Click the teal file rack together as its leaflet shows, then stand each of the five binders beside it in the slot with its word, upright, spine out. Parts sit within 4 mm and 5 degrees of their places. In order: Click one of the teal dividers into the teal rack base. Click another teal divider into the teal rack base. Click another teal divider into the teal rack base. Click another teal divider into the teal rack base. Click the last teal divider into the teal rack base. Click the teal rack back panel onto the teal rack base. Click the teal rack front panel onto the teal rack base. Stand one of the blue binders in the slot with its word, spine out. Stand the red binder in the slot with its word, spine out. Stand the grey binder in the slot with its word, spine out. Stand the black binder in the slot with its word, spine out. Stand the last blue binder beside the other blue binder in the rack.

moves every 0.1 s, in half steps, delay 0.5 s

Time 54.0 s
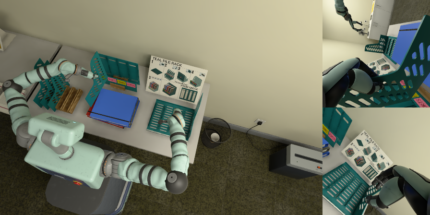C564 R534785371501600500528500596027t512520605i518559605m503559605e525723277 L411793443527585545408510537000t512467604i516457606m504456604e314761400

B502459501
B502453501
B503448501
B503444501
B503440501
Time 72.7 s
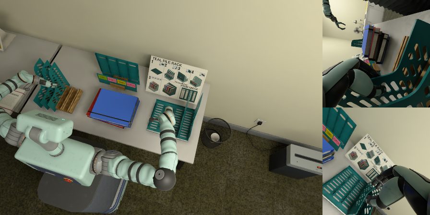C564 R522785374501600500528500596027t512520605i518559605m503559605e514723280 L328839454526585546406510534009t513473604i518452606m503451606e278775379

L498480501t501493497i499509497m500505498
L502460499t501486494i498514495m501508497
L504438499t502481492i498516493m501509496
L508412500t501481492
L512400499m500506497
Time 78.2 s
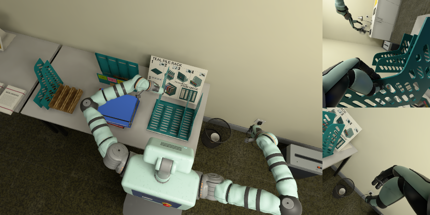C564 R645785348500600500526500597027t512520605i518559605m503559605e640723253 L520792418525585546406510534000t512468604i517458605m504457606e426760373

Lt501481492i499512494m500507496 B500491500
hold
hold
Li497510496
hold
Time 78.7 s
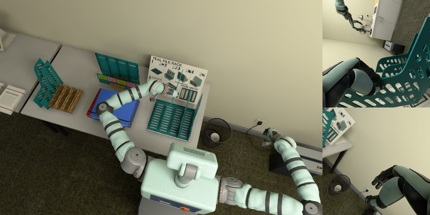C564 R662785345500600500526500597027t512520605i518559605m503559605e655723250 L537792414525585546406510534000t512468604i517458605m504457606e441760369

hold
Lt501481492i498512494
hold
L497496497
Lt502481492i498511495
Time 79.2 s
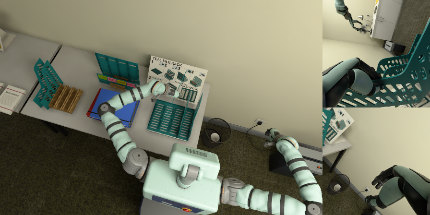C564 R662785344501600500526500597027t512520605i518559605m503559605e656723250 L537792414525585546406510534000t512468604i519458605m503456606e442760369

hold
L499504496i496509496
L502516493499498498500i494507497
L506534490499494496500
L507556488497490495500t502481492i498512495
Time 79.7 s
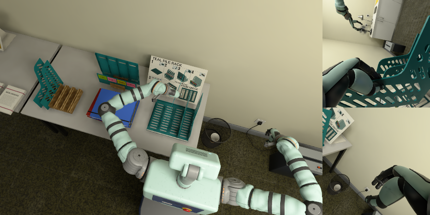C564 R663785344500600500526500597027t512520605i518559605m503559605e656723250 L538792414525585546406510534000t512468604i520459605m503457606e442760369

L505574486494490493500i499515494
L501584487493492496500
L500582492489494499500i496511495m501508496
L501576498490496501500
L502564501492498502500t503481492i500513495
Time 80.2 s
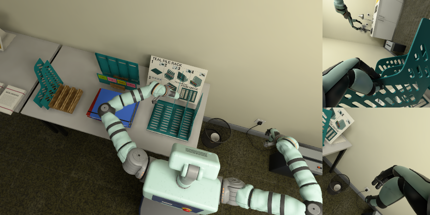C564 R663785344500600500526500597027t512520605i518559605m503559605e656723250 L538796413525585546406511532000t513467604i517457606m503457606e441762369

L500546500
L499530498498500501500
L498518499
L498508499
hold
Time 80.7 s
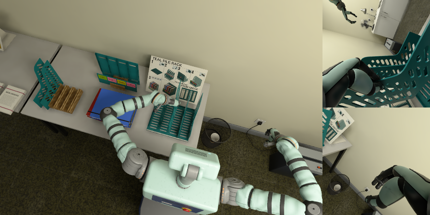C564 R663785344501600500526500597027t512520605i518559605m503559605e656723250 L540821411524589540404516523000t512468604i516459605m504457605e443776368

hold
hold
L499498498501502502500
L499500498499502504500
L500500500497504505500
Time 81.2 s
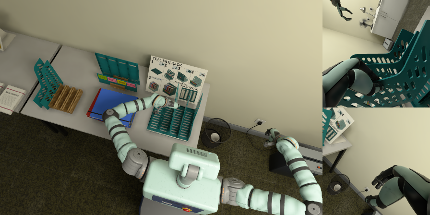C564 R663785344501600500526500597027t512520605i518559605m503559605e656723250 L540828411524589538404516523000t511468604i514459605m504458605e444779368

L502500499498504507500
L501500498498504509500t504480491i502513494
L500502500496504509500
L500502500498504507500
L498504501499502504500i500512495
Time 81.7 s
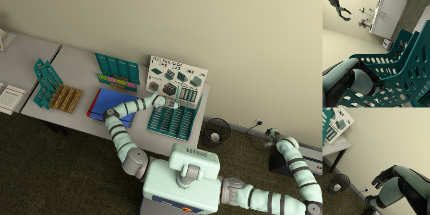C564 R663785344501600500526500597027t512520605i518559605m503559605e656723250 L540828411522590537404514524000t511468604i514459605m504458605e445779369

L498506499499502502500
L497506497i499511496
L497506497i497507497
L498506499t504479491i496505498
hold
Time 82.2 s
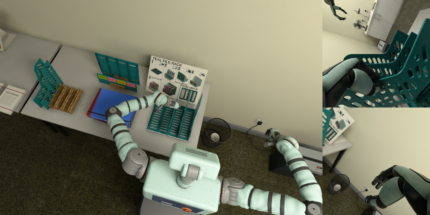C564 R663785344501600500526500597027t512520605i518559605m503559605e656723250 L540830411517592534404508528000t512468604i517458605m504457605e448777371

Li498508496
Li498511495
hold
hold
L498498499502500499500t504481492i500515494
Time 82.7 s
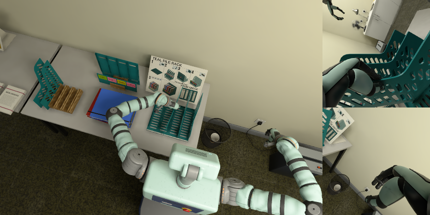C564 R663785344501600500526500597027t512520605i518559605m503559605e656723250 L540832411517593534404507528000t513468604i519458605m505457605e449779370

L498498501506500498500
L501500502508500498500
L502504506510502497500i498510496
L502504506512502497500i497508497
L500502506512502497500
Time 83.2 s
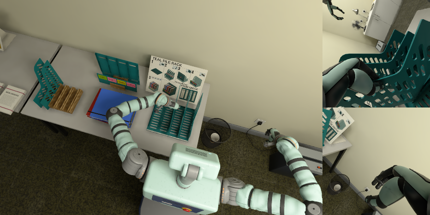C564 R663785344501600500526500597027t512520605i518559605m503559605e656723250 L540832411517593534404507528000t513467604i515457605m505457606e448779370

L497506505512502499500
L499510502510502499500i498510496
L497514497508502498500
L497516495508500498500
L497520497506500498500
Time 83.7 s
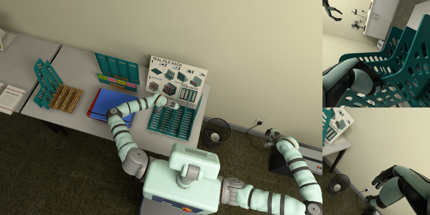C564 R663785344501600500526500597027t512520605i518559605m503559605e656723250 L541833413520589541405507530000t514468604i519458605m505457605e448780370

L498524499504500499500
L497526503t502482492i498515493
L496524507
L498524509
L499522511
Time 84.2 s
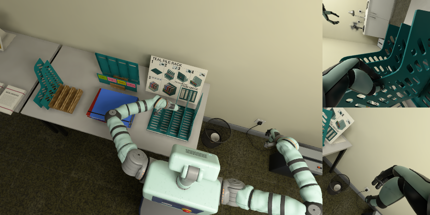C564 R663785344500600500526500597027t512520605i518559605m503559605e656724250 L541834412522585549405506532000t513468604i518458605m505457605e446782368

hold
hold
L500516515500498500500
L501510518504498499500
L499506521508498498500e502500501
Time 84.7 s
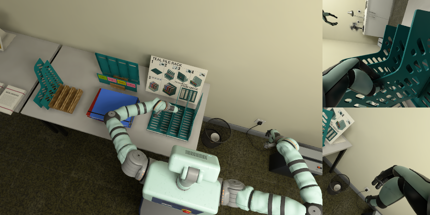C564 R663785343501600500526499597027t512520605i518559605m503559605e656724250 L540835410522584550405506532000t512468604i517458605m504458605e446782368

L499502519509498495500
L497506511509498495500
L496512501510498497500
L497520495508500498500
L497524495506500498500
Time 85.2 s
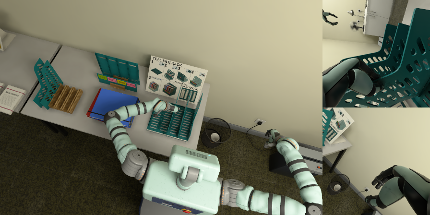C564 R663785343501600500526500597027t512520605i518559605m503559605e656724250 L540835412523582553405506531000t512468604i517459605m504458605e445782368

L498524499
L499526504
hold
hold
hold
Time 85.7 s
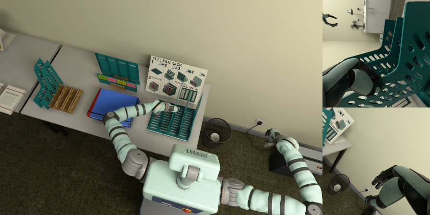C564 R663785343501600500526500597027t512520605i518559605m503559605e656724250 L540835412525576560405507531000t512468603i517459605m505457605e443785366

L497516511
L497510511
L498504509
L497498505
L497492505
L499486502
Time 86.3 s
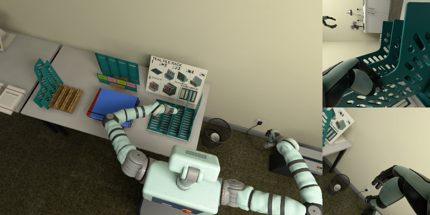C564 R663785343501600500526499597027t512520605i518559605m503559605e656724250 L540836411525575561405506531000t511468603i517459605m504458605e443786365

L499480498
L497478497498500501500e499482504
L498480499496498501500e502482506
L499484502496498501500e504486507
L499490502
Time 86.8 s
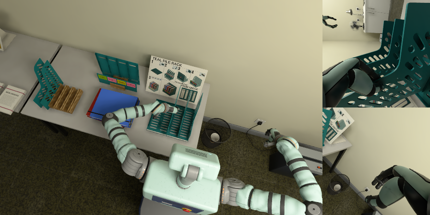C564 R663785344500600500526500597027t512520605i518559605m503559605e656724250 L540834412524576560405506531000t512468604i517458605m505457605e442784365

hold
Lt502482493i499514494
hold
hold
L499498498498498499500
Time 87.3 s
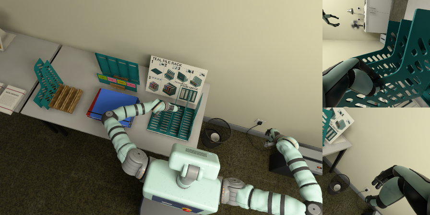C564 R663785344501600500526500597027t512520605i518559605m503559605e656723250 L540830412523578558405506530000t512468604i517458605m505457605e442781366

L499498498496500499500
L501498498494500500500
L501498498493500498500
L501498498491500498500
L499498498491500498500
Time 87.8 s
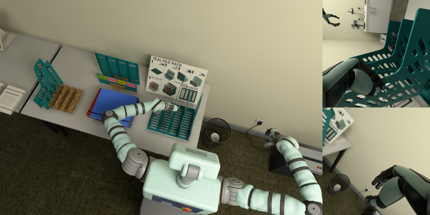C564 R663785344501600500526500597027t512520605i518559605m503559605e656723250 L539830412523578558405507530000t512469604i516459605m505458605e442781366

L499498496494502500500
L499502496
L499504498
L499506498
L499506498
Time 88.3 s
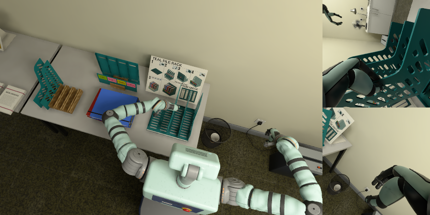C564 R663785344501600500526500597027t512520605i518559605m503559605e656723250 L540831412524582552405510529000t512469604i516459605m505458605e443780367

hold
L498498499t502480492i500513494
L497498497
hold
Li499511495
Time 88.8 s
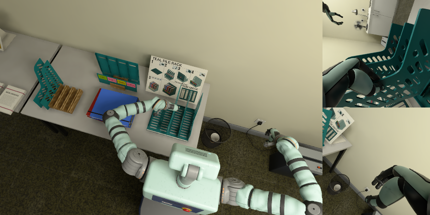C564 R663785344501600500526500597027t512520605i518559605m503559605e656723250 L540832412525583550405510530000t512469604i516459605m505458605e444781367

hold
L498494499
L498490499
L499486496500498500500
L499484496498496501500
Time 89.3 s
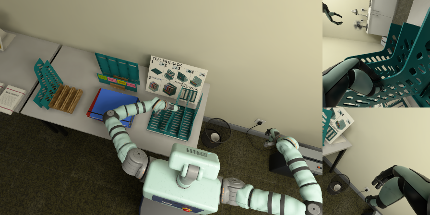C564 R663785344501600500526500597027t512520605i518559605m503559605e656723250 L540833412525583550405510530000t511469604i518460605m505457605e444781367

L499486496498492501500
L501490496500490500500
L501494498500488500500
L499494498498488501500
L499494498500490500500
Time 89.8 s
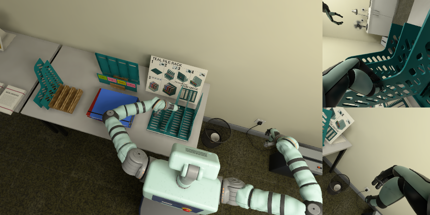C564 R663785344501600500526500597027t512520605i518559605m503559605e656723250 L540831412524583550405510528000t510469604i515460605m505458605e443780367

L499494498500494500500
L499496498e501496502
Le501494502
hold
hold
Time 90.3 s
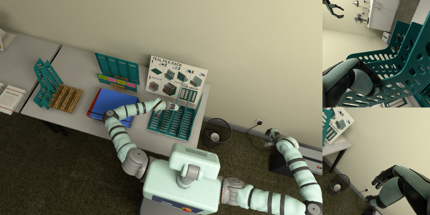C564 R663785344501600500526500597027t512520605i518559605m503559605e656723250 L540830412518584551402510519000t510469604i515460605m505458605e443782367

hold
L499498498500498500500
L499502498
L499504498498498501500
L499506498
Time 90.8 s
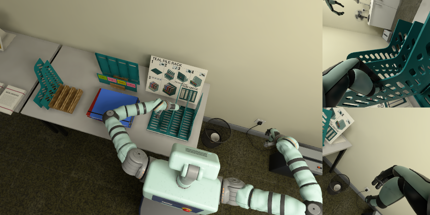C564 R663785344501600500526500597027t512520605i518559605m503559605e656723250 L540829412518584552402510517000t510469604i515460605m505458605e444781367

L499506498500498500500
L498506501
L498506499
L497504497
hold
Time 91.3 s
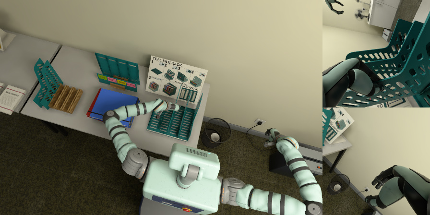C564 R663785344501600500526500597027t512520605i518559605m503559605e656723250 L540830412517584551402510516000t510469604i515460605m505458605e444782367

hold
L500498500502500499500
L501500502504500499500
L501502504508500498500
L502504506512500497500
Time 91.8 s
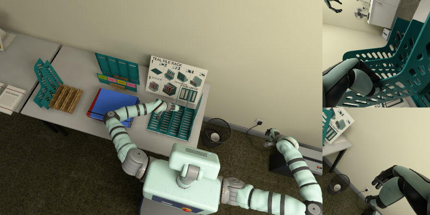C564 R663785344501600500526500597027t512520605i518559605m503559605e656723250 L540833412516584551402510515000t510469604i515460605m505458605e444784367

L501506504512500497500
L500506500511500495500
L498508494509500495500t504479492i501510496m499508496
L495508489510500497500
L495508491508500498500
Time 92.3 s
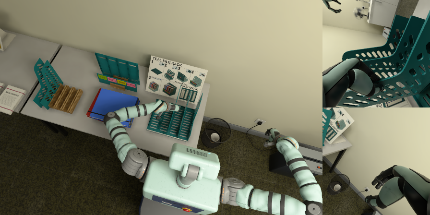C564 R663785344500600500526500597027t512520605i518559605m503559605e656723250 L541834413517581556402511515000t510469604i515460604m505458605e445786366

L496512493t505479491m502506497e499526488
L497510497
L499506498
hold
Lm501508496
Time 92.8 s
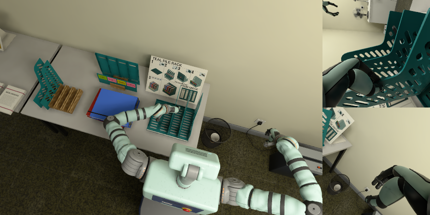C564 R663785344501600500526500597027t512520605i518559605m503559605e656723250 L541837412520575562402512516000t510469604i515460605m501458605e443792362

hold
L499502498500500500500
hold
Lt505479491m499508495
L499498498500500500500
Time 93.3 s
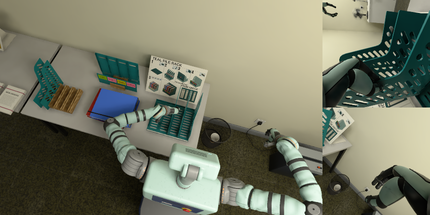C564 R663785344501600500526500597027t512520605i518559605m503559605e656723250 L541838412520575563402512516000t510469604i515460605m504457606e443795361

hold
Lm501507497
hold
L499496498
hold
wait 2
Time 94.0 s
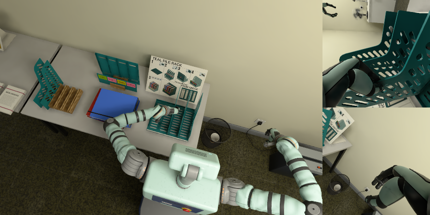C564 R663785344501600500526500597027t512520605i518559605m503559605e656724250 L540838412520575563402512517000t510469604i515460605m503457605e443795361

Lt504479492m501507496
L499498498t502490497i501505498m500503498
Lt500501500i500499500m499500500
Lm500499500
Lt500501500i499498501m500498500
Lt501501500i499497501m500497500
Lt501502500i499495501m500496500
Lt502508500i500485500m500489500
Lt502513500i501482500m500486500
Lt502510500i502486499m500488500
Lt501504500i502491500
Lm501497500
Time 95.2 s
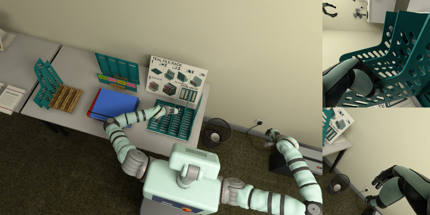C564 R663785344500600500526500597027t512520605i518559605m503559605e656723250 L541838412520575563402512516003t510472605i515458605m503455606e443795361

Li501499500
hold
Lt500499500
L499492496
L499486490t500499500i500501500m500501500
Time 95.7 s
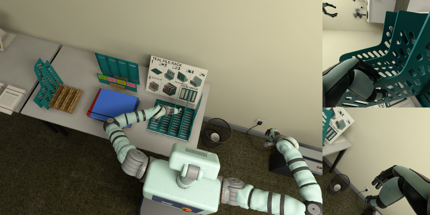C564 R663785344500600500526500597027t512520605i518559605m503559605e656723250 L541838412520575563402512516031t512483605i517440606m503440606e443795361

L496470478t501496499i500502499m500502499
L489452466t501490498i500506499m500504499e480496487
L483436459t501495499i500503499m500502499e474496482
L478424458t501492498i500505499m500503499
L460430467498502501500t499505501i500497501m500499501
L438442477494504502500
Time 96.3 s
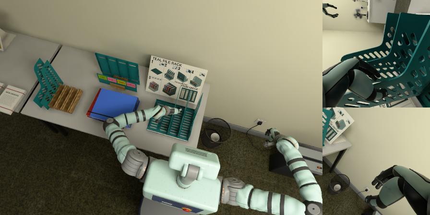C564 R663785344500600500526500597027t512520605i518559605m503559605e656723250 L540835410520575563402512517028t512481604i517441605m504440605e442794360

L418460487494506502500
L401476496492508502500
L395482501492510502500
L392480506492508502500
L391478511492506502500
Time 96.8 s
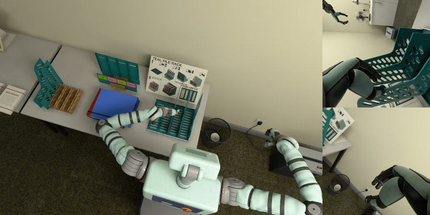C564 R663785344500600500526500597027t512520605i518559605m503559605e656723250 L531817400520576562402512517023t513478604i517443605m504442605e430786355

L391480511492508502500
L389482509492508502500
L385482510492508502500
L387482512495508503500
L393482510495508503500
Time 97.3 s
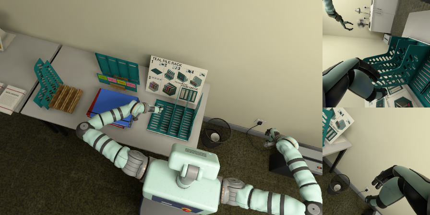C564 R662785344500600500526500597027t512520605i518559605m503559605e656723250 L506813400523580555403511524026t512480604i517441605m504441606e417767344

L415484508494506502500
L443490503
L467494501499502502500
L485494500
hold
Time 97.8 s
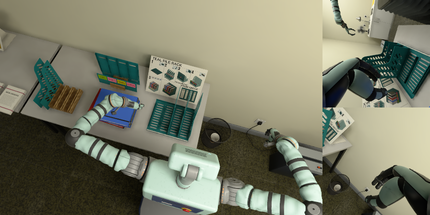C564 R662785344501600500526500597027t512520605i518559605m503559605e656724250 L473808403526584547406511532026t512480604i517441605m504441606e410752329

L499496498500498500500
hold
hold
B500502500
B500507500
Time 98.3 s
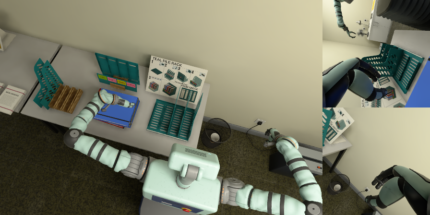C564 R662785344501600500526500597027t512520605i518559605m503559605e656724250 L465807404526585545406511534026t512480604i517441605m504441606e410750328

B499514499
B499521499
B499527499
B498533499
B498540499
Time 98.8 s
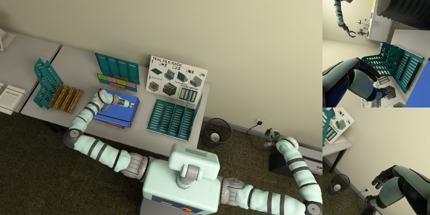C564 R662785344500600500526500597027t512520605i518559605m503559605e655724250 L464806404525585545406510533026t512480604i517441605m504441606e409749328

B498546499
B498551499
L496500499 B498555498
B497559498
B497563498
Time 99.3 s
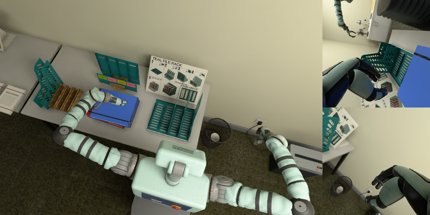C564 R646785347500600500526500597027t512520605i518559605m503559605e639723253 L449807408526585545406511533026t512480604i517441605m504441606e393749333

B497566498
B497568498
B497570498
B497571498
B497571498
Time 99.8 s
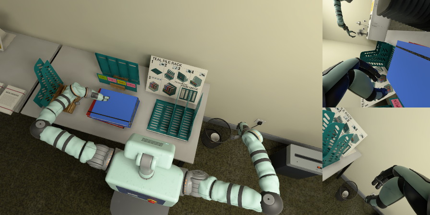C564 R616785354500600500527500596027t512520605i518559605m503559605e608723260 L419807416526585545406511534026t512480604i517441605m504441606e363749341

B497570498
B497569498
B497567498
B497565498
B497562498
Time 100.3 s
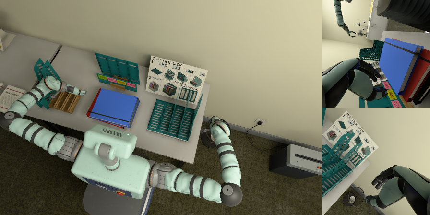C564 R578785362501600500528500596027t512520605i518559605m503559605e570724268 L381807425527585545407511534026t512480604i517441605m504441606e326749351

B497558498
B497554499
B498549499
B498543499
B498538499
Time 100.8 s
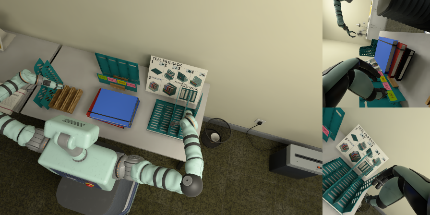C564 R545785369501600500528500596027t512520605i518559605m503559605e541724274 L350807434527585545407511535026t512480604i517441605m504441606e297749359

B499532499
B499525499
B499518499
B499512500
hold
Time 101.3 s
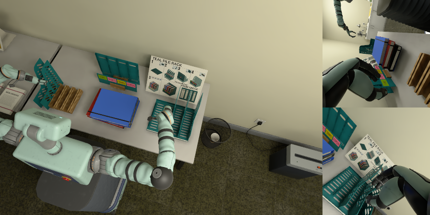C564 R517785376501600500529500596027t512520605i518559605m503559605e508724282 L321807442527585545407511536026t512480604i517441605m504441606e265749367

hold
hold
hold
hold
hold
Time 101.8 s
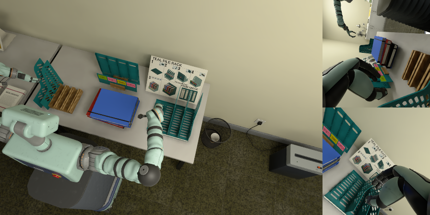C564 R508785378501600500529500596027t512520605i518559605m503559605e500724284 L313807444527585545407511536026t512480604i517441605m504441606e256749370

L496516501t500502500i500498500m500498500
L495536506500498500500
L496560520500496500500
L497584532t500499500i500501500m500501500
L506590540
